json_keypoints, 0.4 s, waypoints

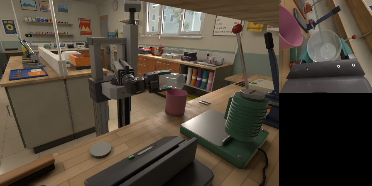R 532 -10 211, 53 83 15, -9 -13 99, 71. Camera 1009 -558 414, -74 57 -36, 61 79 2
{"arm": {"points": [468.8, -110.2, 192.3, 536.2, -4.3, 165.8, 528.3, -15.8, 255.5]}}

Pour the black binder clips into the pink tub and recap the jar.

{"arm": {"points": [448.1, -164.6, 192.3, 512.0, -56.5, 175.0, 533.0, -87.9, 246.8]}}
